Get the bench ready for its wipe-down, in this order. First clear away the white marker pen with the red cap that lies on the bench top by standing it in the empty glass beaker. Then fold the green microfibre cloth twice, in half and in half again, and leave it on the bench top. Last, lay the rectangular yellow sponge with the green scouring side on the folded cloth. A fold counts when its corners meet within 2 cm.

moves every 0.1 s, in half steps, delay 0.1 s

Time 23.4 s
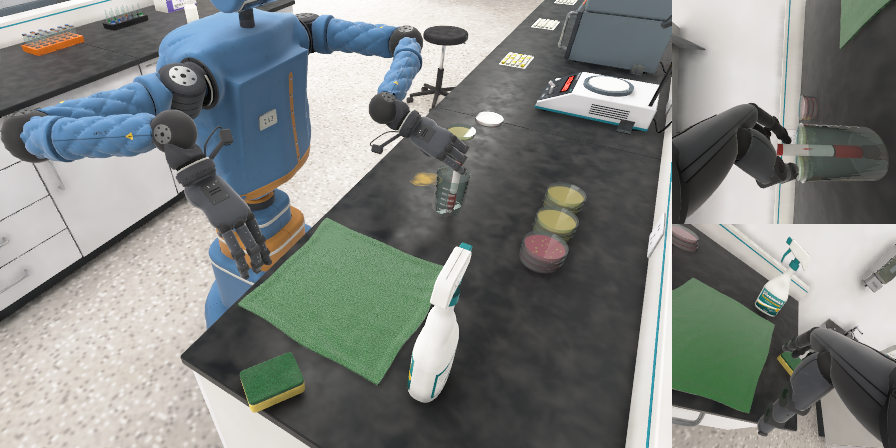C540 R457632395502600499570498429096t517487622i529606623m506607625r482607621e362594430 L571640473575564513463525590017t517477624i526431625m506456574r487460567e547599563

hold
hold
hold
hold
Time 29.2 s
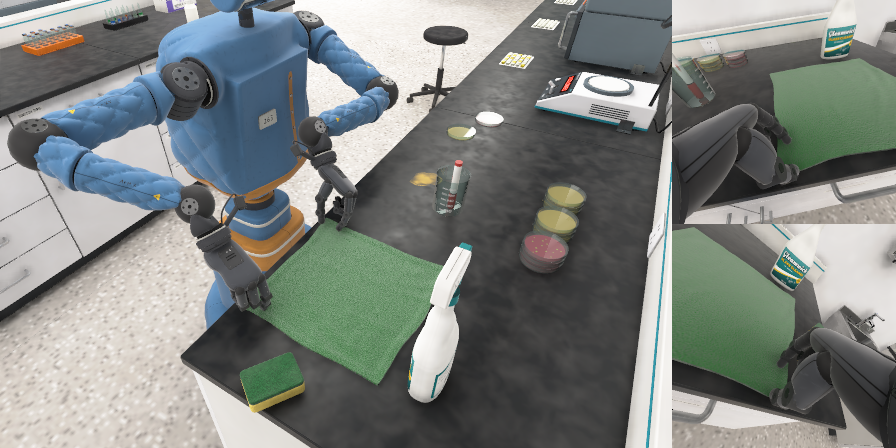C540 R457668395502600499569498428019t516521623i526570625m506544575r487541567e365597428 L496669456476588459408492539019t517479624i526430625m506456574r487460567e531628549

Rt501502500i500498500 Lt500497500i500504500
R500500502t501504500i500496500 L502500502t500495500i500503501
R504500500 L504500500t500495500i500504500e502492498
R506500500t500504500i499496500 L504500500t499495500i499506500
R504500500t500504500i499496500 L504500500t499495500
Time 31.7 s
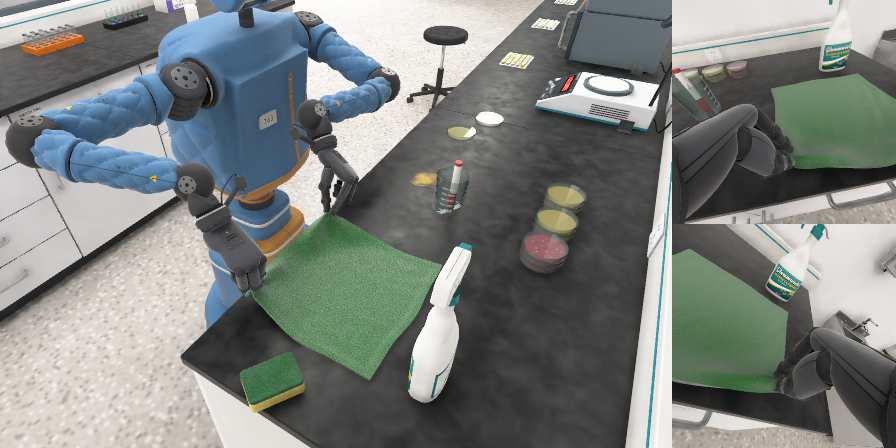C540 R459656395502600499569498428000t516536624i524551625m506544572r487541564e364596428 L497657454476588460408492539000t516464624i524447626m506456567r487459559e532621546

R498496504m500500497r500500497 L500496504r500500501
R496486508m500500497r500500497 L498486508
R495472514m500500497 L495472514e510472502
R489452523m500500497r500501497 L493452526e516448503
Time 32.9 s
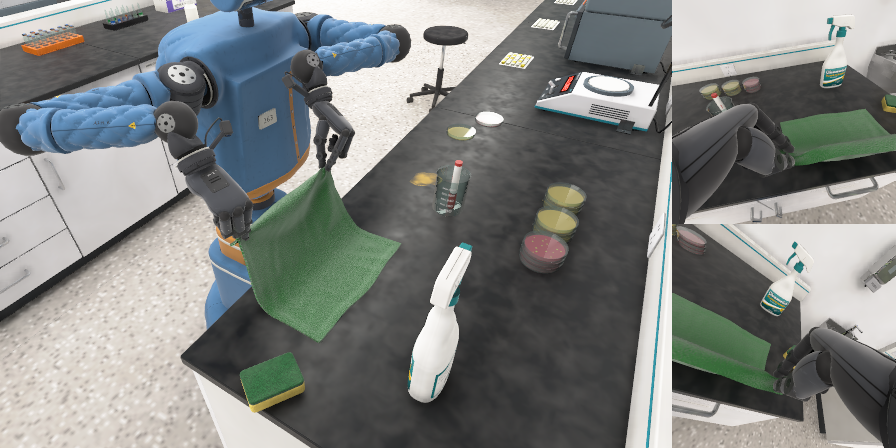C540 R455632403502600499569498428000t516536624i524551625m506545563r486543556e359592432 L495633464476588460408492539000t516464624i524447626m506456567r487459560e537594549

R525548487 L525548485e506532504
R519540489 L521540489r500500501e502526500
R512526495 L514526495
R504510500 L504510500
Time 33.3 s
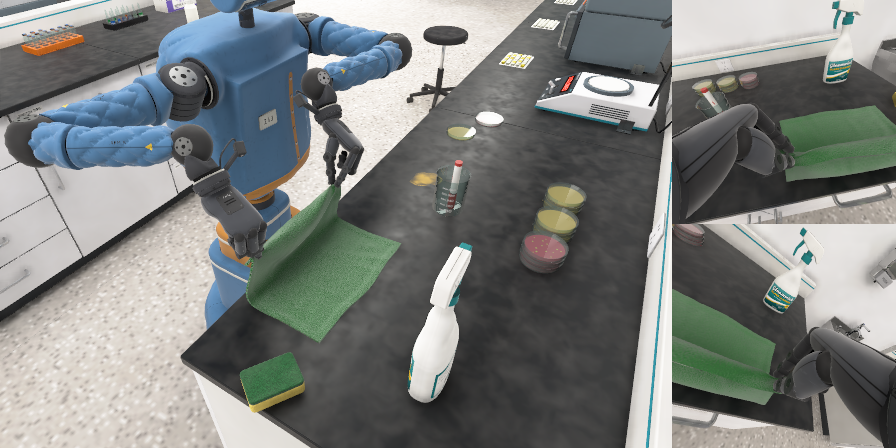C540 R461641400502600499569498428000t516536624i524551625m506545563r486543557e364596428 L500642460475588460408492539000t516464624i524447626m506456567r487459560e538600550

L500502502
hold
R500498502
hold
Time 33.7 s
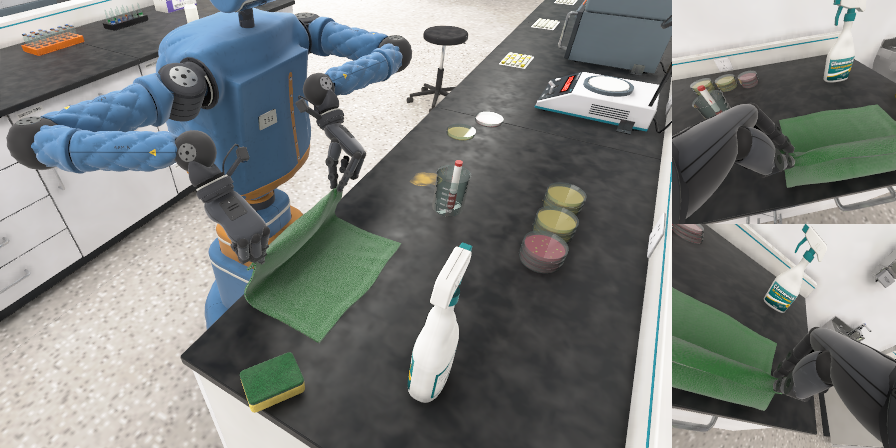C540 R461643399502600499569498428000t516536624i524551625m506545563r486543557e365596428 L501644460476588460408492539000t516464624i524447626m506456567r487459560e538601550

hold
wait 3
R508502494 L510502494
R521508483 L523510483
R537518470 L540520468
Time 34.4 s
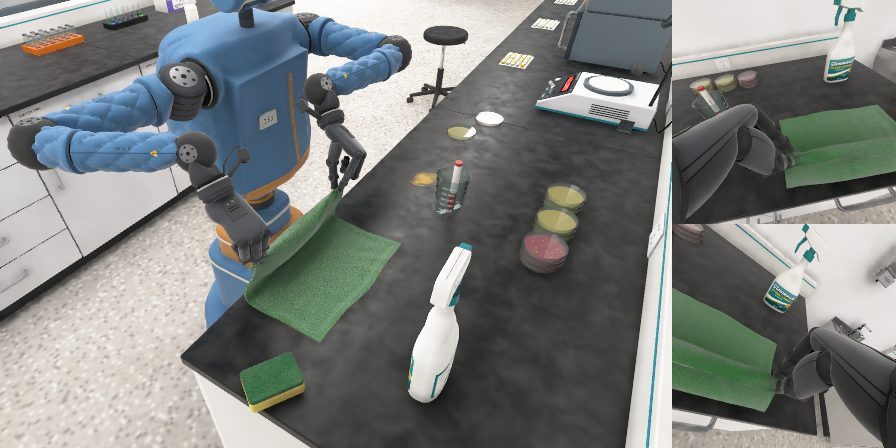C540 R462644398502600499569498428000t516536624i524551625m506545563r486543557e366597427 L502644459476588460408492539000t516464624i524447626m506456567r487459560e538601550

R546528462 L554528459
R548538460498500500500 L556538459e494520494
R546542464 L552544463t502490497i499510497r500500499e492520492
R541542470 L545542472t502489497i499511496m500499499r500499498
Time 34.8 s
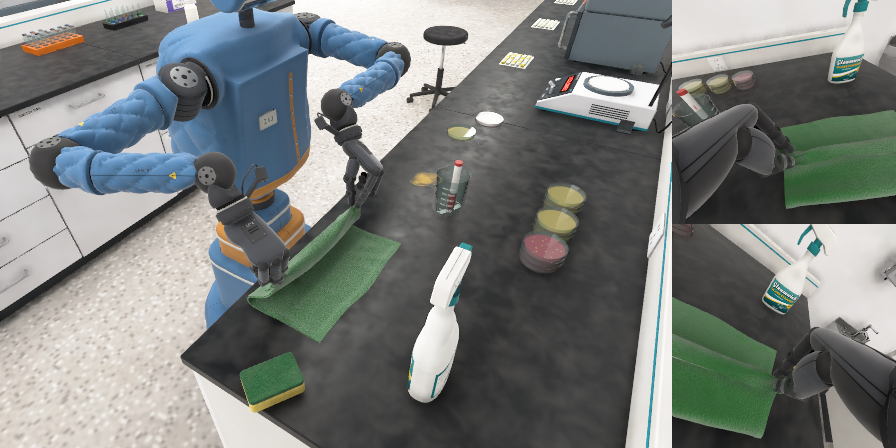C540 R471650390502600499570498428000t516536624i524551625m506545563r486543557e376604422 L512651450475588460408492539000t516464624i524447626m506456567r487459560e538605549

R537542476 L537542478t502488496i499512495m500499498
R529536483 L529536483t502485496i499513495m500500497r500499498e490536493
R521532487 L523532487t502484495i499513495m500500497e488542495
R516522491 L516524491t502485496i499511496r500500498e490532496
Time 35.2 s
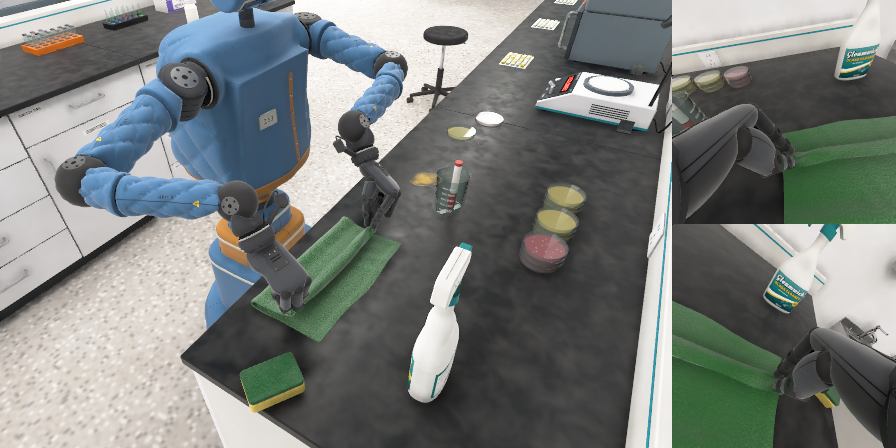C540 R480660384501600499570498428000t516536624i524551625m506545563r486543557e385611419 L521661444475588460408492539000t515465625i524449625m506455565r487458558e536611548

R510512496t502515495i499487494 L510514496t502487497i499509497r500500499
R506504498t502508497i500494497m500500503r500499502 L506504500t503493498i500502499m500500502r500501501
R504496500t501496499i501507500m500498507r500497506 L504498500t502504499i501490501m500501507r500502506
R504494500t501488499i502517500m500500508r500499507 L502496500t502511499i502480502r500501507
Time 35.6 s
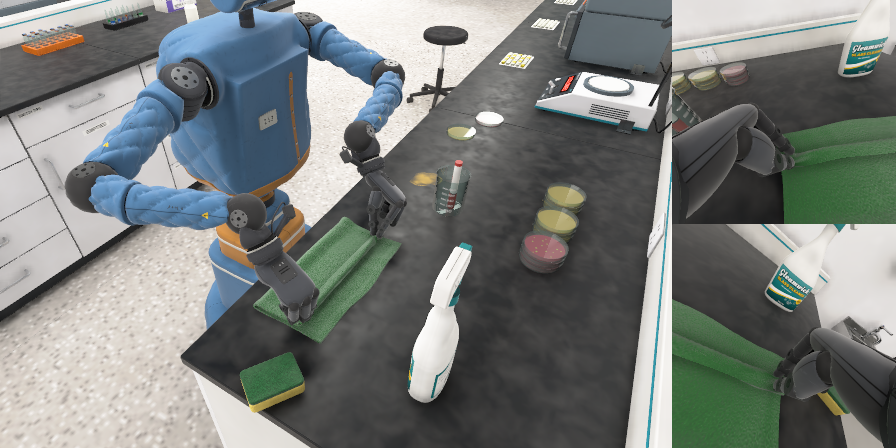C540 R482664382502600499569498428000t516537624i524552625m506545564r486543557e388614418 L524665442475588460408492539000t515465625i524449625m506455564r487458557e534616547

R504490500t501486500i502517500m500500506r500498507 L504492500t502511499i502480500m500500506r500500507
R510476498t500490500m500500506r500499505 L508476496i502486497m500500506r500501505
R514462493t500496500i500504500 L514460493i500495498r500501503
R515452489 L518450491t500501500i500499500
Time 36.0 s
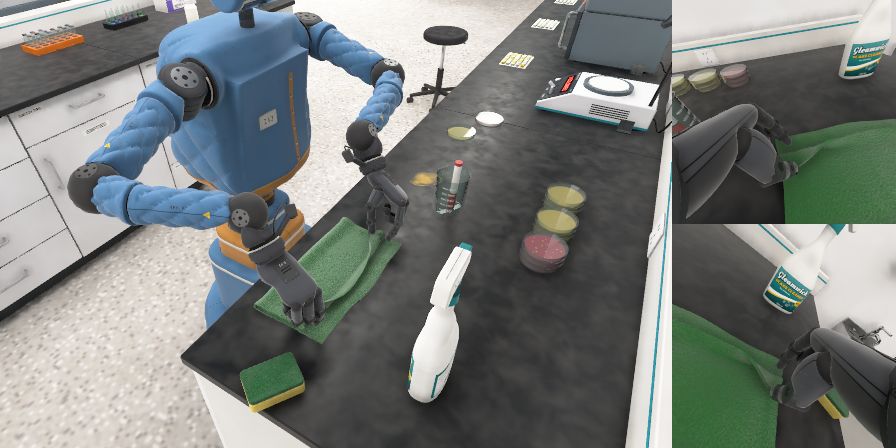C540 R484662381502600499570498428016t517524624i526569625m506544573r487540565e389614418 L525663441476588460408492539016t517476624i525431625m506456572r487459566e534615547

R517446489 L518448491i500501501
R514456495 L512458495
R506472500 L506474500i500501500
R502486502 L500486500
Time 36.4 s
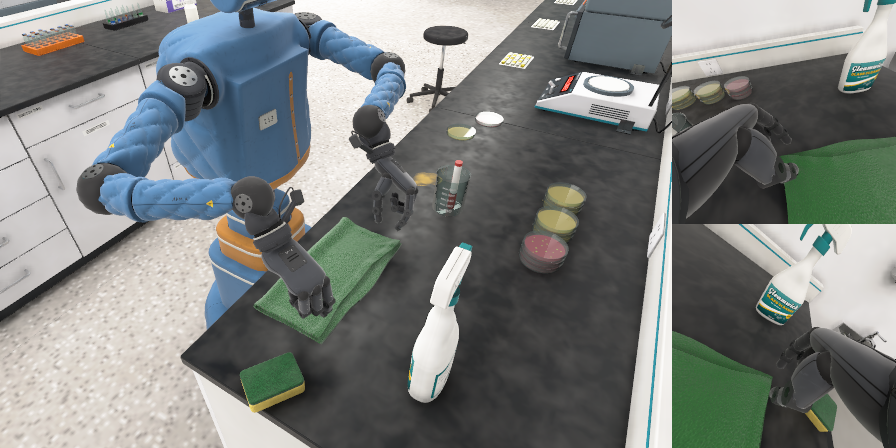C540 R487653378502600499569498428017t517523623i526570625m506543575r487540567e394614417 L529653439476588460408492539017t517477624i526430625m506457575r487460567e534610546

L500492502
R498496502
hold
Rt500498500i500502500 Lt500502500i500498500
R502498508500496500500 L496498504500504498500
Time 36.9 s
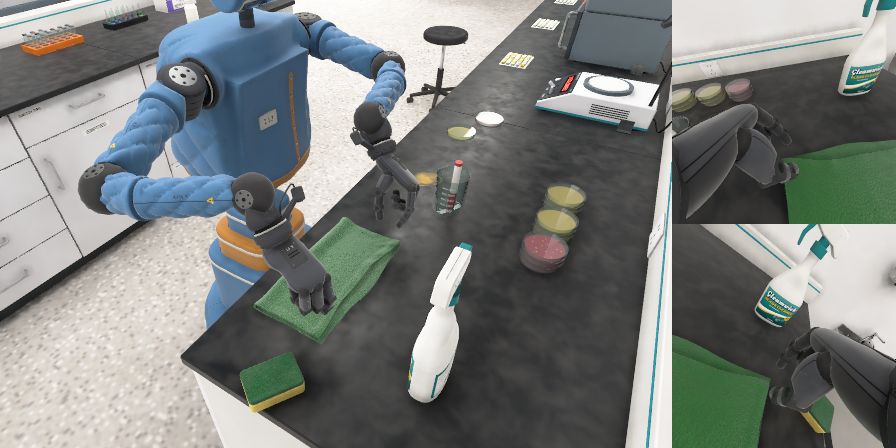C540 R488651378502600499570498428017t517523623i526570625m506543575r487540567e394614417 L529652438476588460408492539017t517477624i526431625m506457575r487460567e534609545

R509498516500490500500 L494498504500510496500
R515498525500482500500 L490498506502518492500e504494504
R522498533500476500500 L484500509501524488500e506492506
R526498539500470498500 L483498511501528486500
